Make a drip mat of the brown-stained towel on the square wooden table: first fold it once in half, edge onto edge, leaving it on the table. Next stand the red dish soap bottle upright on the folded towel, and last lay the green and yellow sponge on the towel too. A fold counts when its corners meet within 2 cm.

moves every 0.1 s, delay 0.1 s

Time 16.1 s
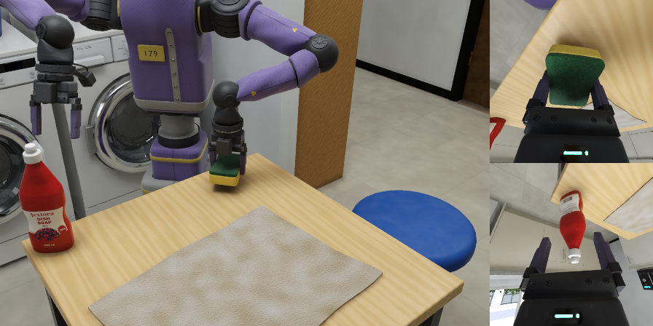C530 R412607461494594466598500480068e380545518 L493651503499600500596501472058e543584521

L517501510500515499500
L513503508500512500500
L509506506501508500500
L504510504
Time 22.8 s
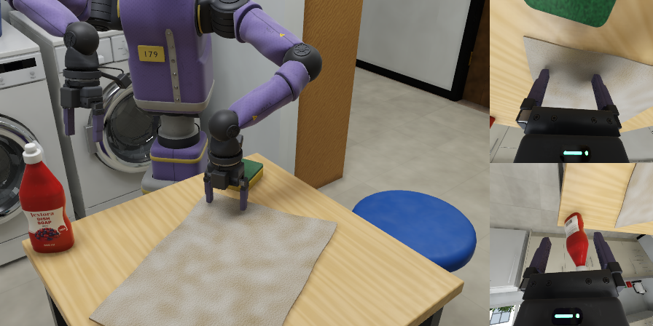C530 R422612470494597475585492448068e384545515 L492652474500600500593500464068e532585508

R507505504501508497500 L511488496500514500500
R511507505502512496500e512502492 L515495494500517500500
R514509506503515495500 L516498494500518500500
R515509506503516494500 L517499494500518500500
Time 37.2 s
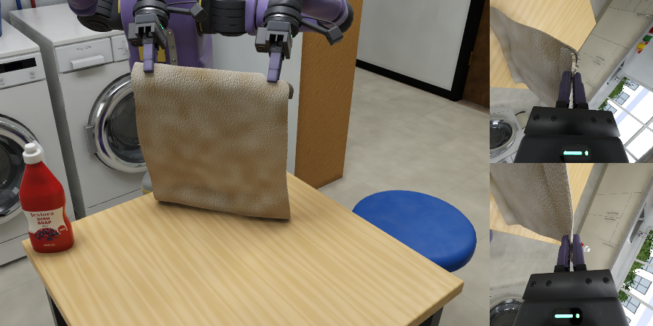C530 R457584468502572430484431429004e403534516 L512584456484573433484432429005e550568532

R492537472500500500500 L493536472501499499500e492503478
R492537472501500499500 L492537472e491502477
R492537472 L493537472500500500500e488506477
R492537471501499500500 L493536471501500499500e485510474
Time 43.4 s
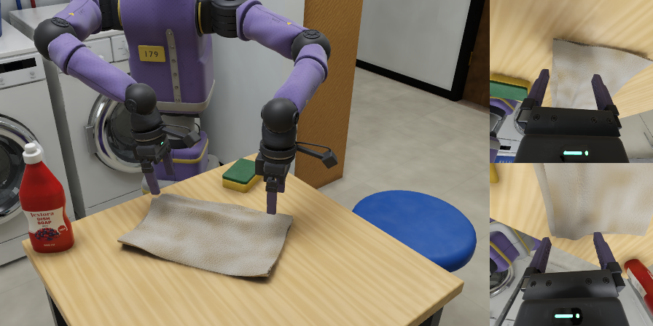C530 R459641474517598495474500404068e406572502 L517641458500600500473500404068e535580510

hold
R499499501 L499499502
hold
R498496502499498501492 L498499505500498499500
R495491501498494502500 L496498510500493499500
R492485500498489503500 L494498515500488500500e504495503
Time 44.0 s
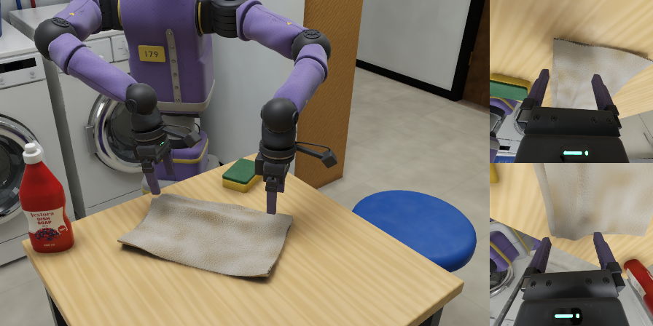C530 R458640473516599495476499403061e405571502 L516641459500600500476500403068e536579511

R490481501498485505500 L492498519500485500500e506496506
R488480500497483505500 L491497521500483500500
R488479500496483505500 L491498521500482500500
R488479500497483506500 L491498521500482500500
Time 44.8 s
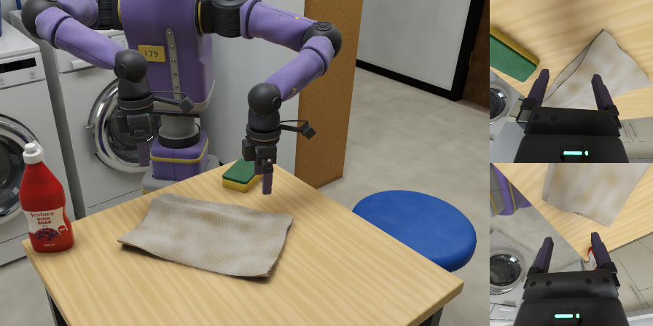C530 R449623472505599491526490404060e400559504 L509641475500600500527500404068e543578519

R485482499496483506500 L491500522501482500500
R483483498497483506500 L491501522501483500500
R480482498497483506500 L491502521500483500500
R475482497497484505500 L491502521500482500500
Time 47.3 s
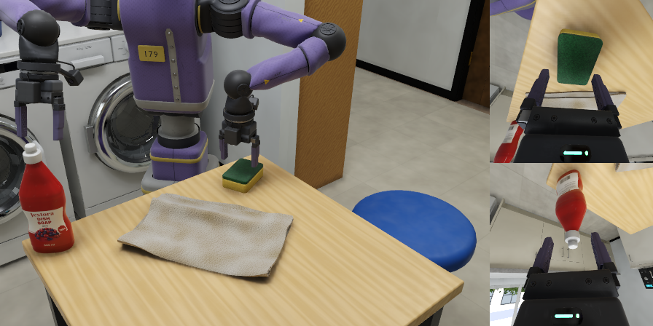C530 R410602450494594466598499480060e381553513 L498645502500600501589500455068e546580525

hold
hold
R497504495 L503504503
R495508488 L506510505
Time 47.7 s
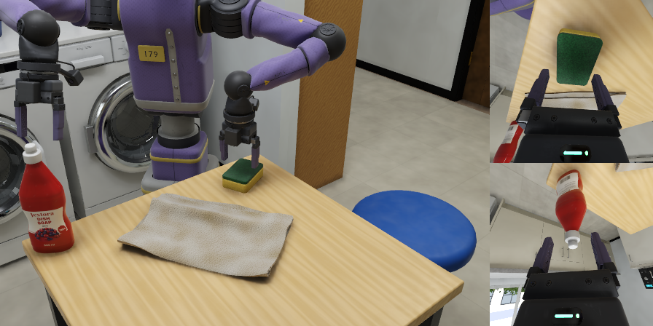C530 R409603449494594466598499480060e382554513 L498646503500600501589500455068e546580526

R495510486 L505512504500501500500
R495510487 L502512502
R497511492499501500500 L500512501
R498511498 L499512501e496503493
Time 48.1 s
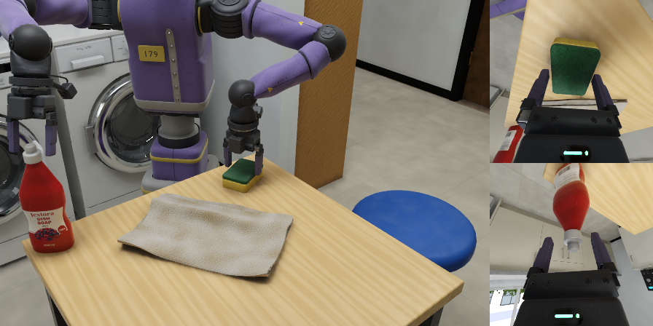C530 R408608443494594467598499479060e385558510 L500652503500600501589500454068e546582526

R499506501 L499511502
L499510501
L499506501
hold
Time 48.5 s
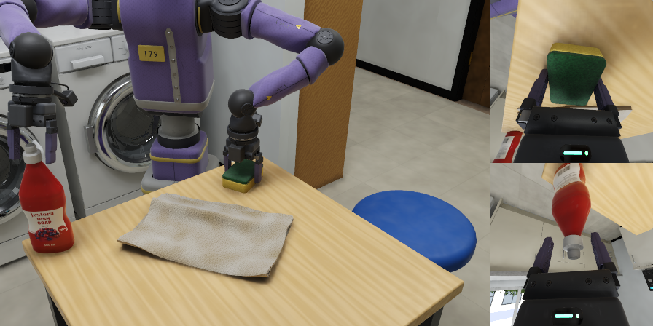C530 R408609443493594466598499479060e385559509 L500656503500600501589500454068e545583524

hold
R499500502500500500460 L500499502499500500489
R499500502500500500460
R499499502500500500460 L499499501
hold
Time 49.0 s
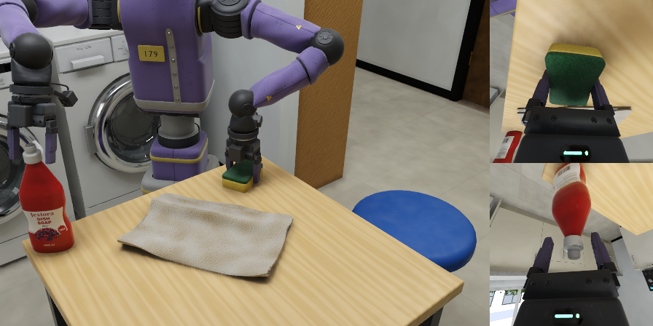C530 R407610443493594466598499479051e385559509 L500656503500600500589500454058e545583525

R500499501500500500460
R500500502500500500470
R499499502 L499498501
R499493502 L499491501
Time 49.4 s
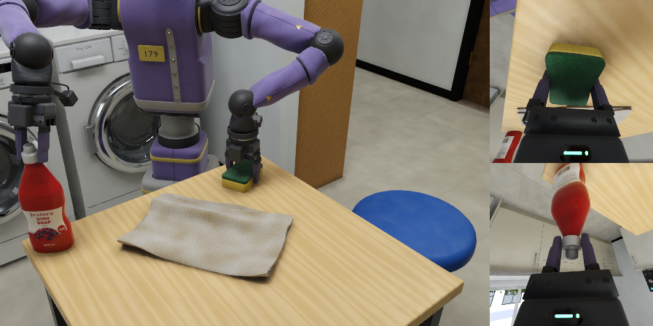C530 R408609443493594466598500479030e386559509 L500656503500600500589500454058e545583524

R499485502 L500482501
R500478502 L500475502
R500475503 L500473502
R500483502 L500483501
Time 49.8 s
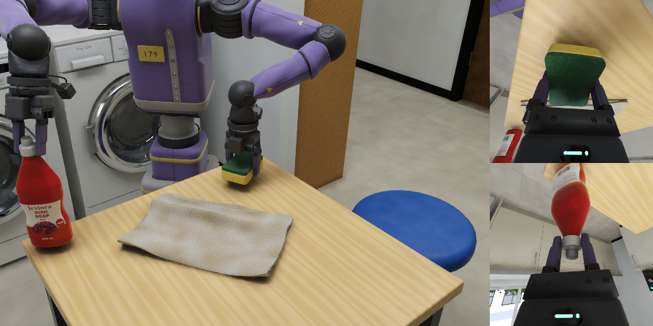C530 R408603443493594467598500479030e386555510 L500647503500600500589500454058e547579527

L499494501
R499498501 L499499501
hold
R501497503499499500500
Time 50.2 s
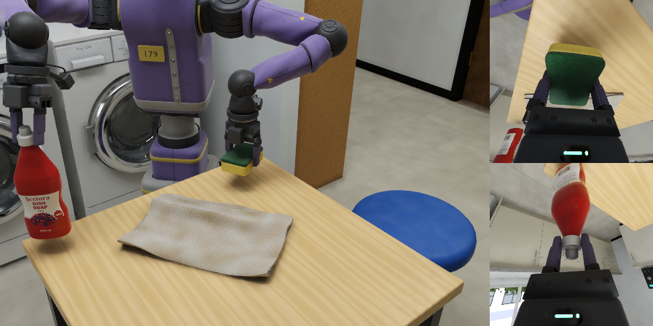C530 R408601442493594467598500479030e386555510 L500645503500600500589500454058e547579527

R512498505499497500500
R523498507500494500500
R530498508500492500500
R533498509500492500500
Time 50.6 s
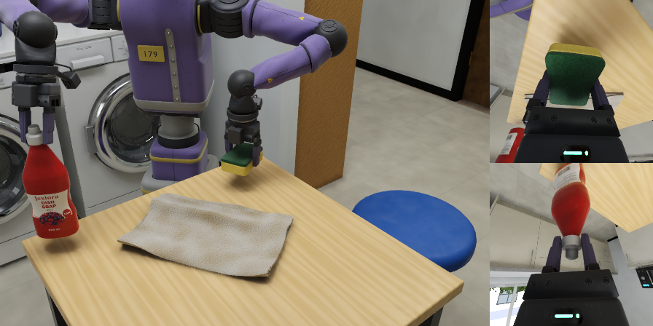C530 R414601444495594466599500485030e389554509 L500645503500600500589500454058e547579527

R534498509500492500500
R533498509500491500500
R533498509500491500500
R533498509499491500500e518498495
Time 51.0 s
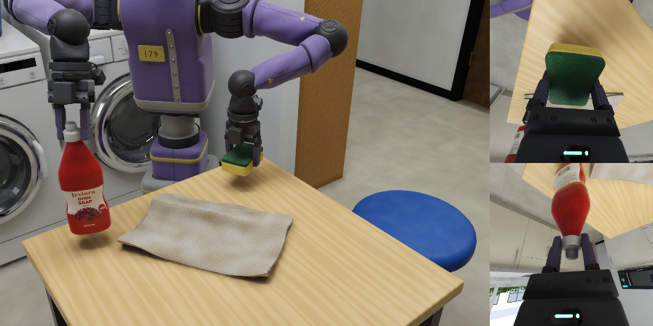C530 R430601447499594466600500498030e395554507 L500645503500600500589500454058e547579527

R533498509499491499500e519498495
R532497509500492500500 L499499499
R532497509500492500500 L499499488
R533498508500491500500 L499499475
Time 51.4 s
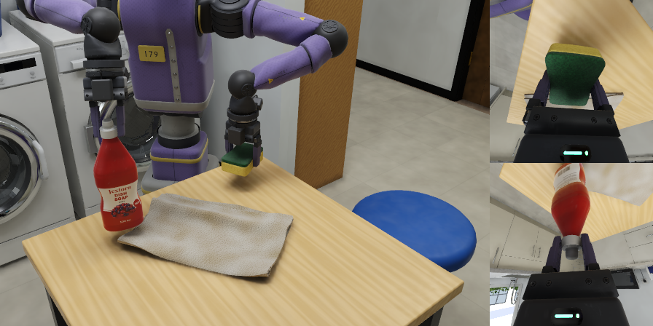C530 R445600450504594466599500511030e403553505 L500645502500600500589500454058e547579526

R533498508500491500500 L499499463
R532498509499492499500 L499499455
R529499509499492499500 L499499452e481503473
R525501508500492500500 L498499452e478502472
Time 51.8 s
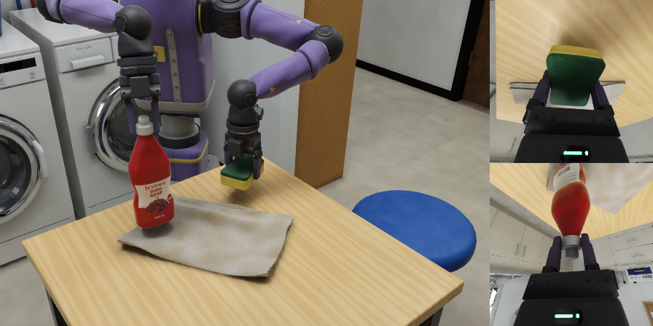C530 R460601453509594466597500524030e412554504 L500645484500600501589500454058e541580516

R517505506 L498499452e476503473
R508509504 L499499451e472503472
R502511503500499500500 L499499453
R499512503500499500530 L499498456
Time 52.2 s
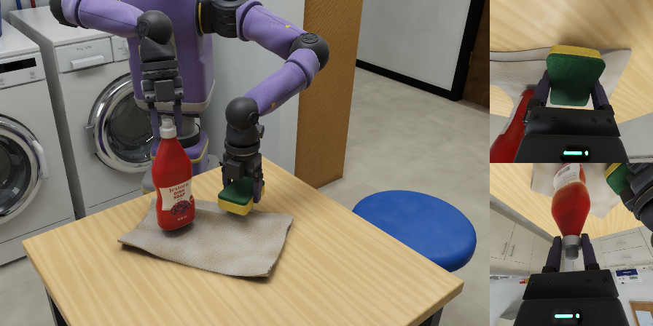C530 R467604454510594467595500530030e416556504 L500645462500600501589501454058e529581505

R499507503 L499499466
L499500477
L500505489
R498499503 L500510498
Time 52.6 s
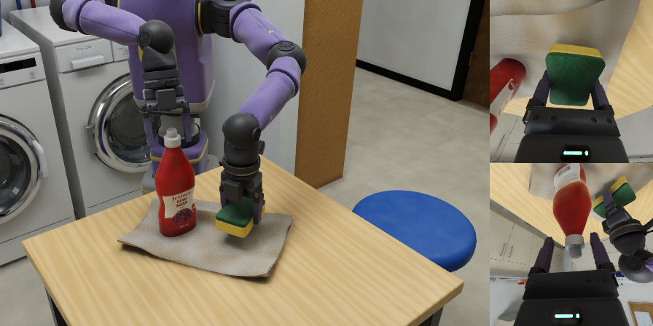C530 R467607455511594467595500530060e416557503 L499646448500600501589501454058e520583499

R495495513 L500513502
R491489524 L499513502
R486484533 L499511502
R481482539 L499509503500500500510
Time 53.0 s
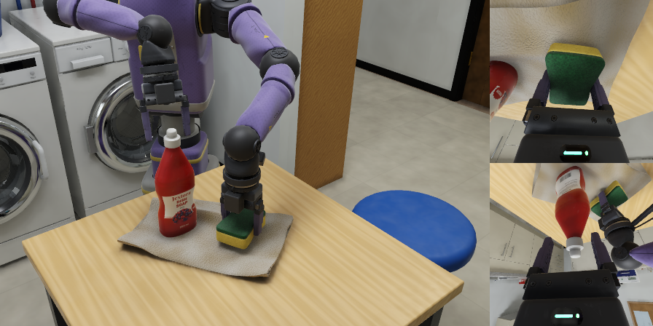C530 R465604461511594467595500530060e408552505 L500652448500600500589500454058e517587499

R476480538 L499505503
R471479535e468482515
R468480532
R469482528 L500497502
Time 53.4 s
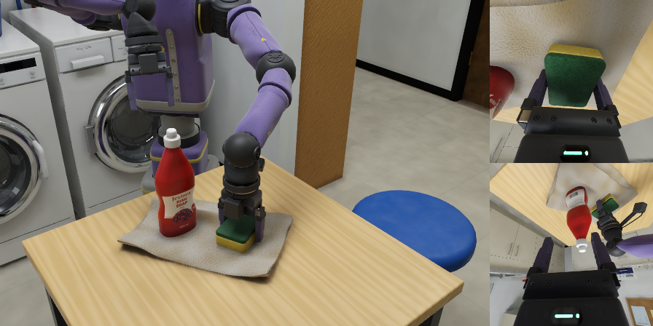C530 R453595477511593466595500530060e393543512 L500654448500600501589500454068e517587499

R476486522 L500487502
R483490516 L500475502
R491494509 L503464505
L507459510
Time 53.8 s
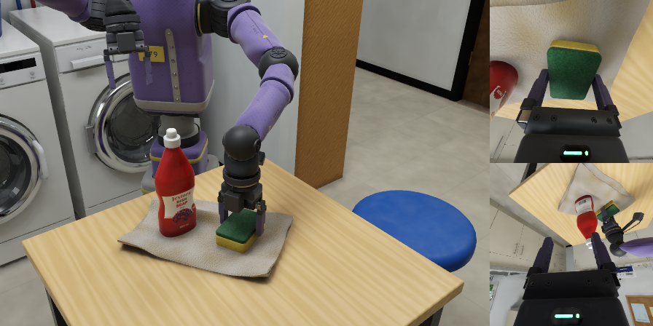C530 R444590485511594467595500530060e385541517 L500647448500600500589500454068e521583500

L515462519
R499500502 L521468526e529483518
L523472528e527485520
L522475527
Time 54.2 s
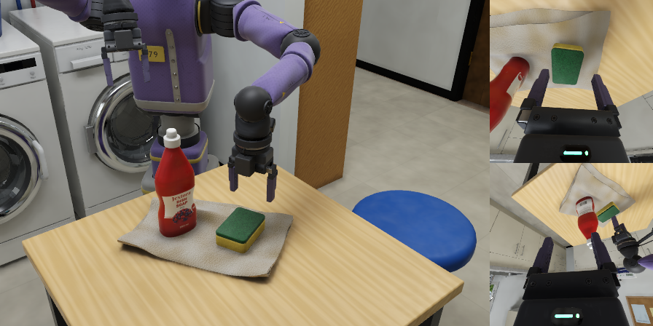C530 R444590485511594467595500530060e385541517 L507631456500600500589500454068e534575508

L518481522
R499499501 L512487516
L506493509
hold
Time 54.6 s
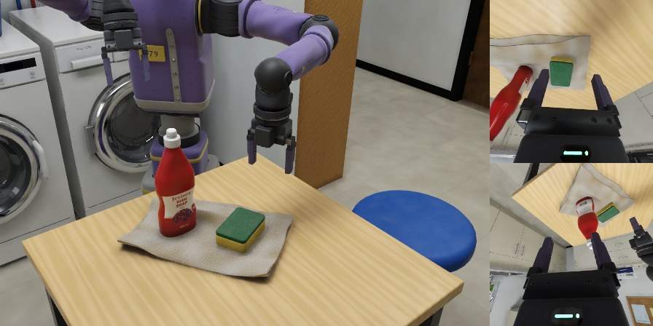C530 R444590485511594467595500530060e385541517 L514624464500600500589500454068e540573515

hold
hold
hold
hold
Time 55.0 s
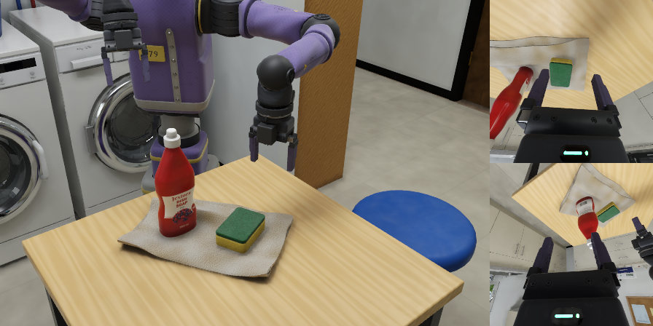C530 R444590485511594467595500530060e385541517 L515624464500600500589500454068e540573515

hold
hold
hold
hold
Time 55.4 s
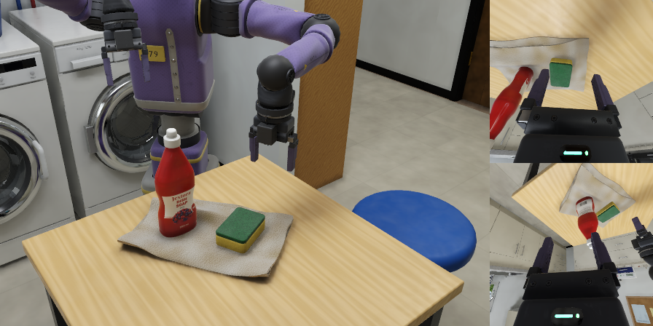C530 R444590485511594467595500530060e385541517 L515624464500600500589500454068e540573515

hold
hold
hold
hold
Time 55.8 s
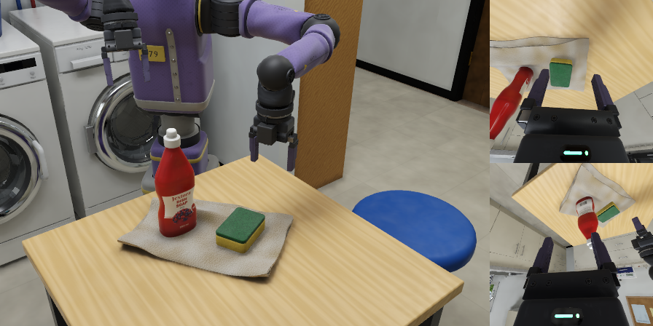C530 R444590485511594467595500530060e385541517 L515624464500600500589500454068e540573515

done
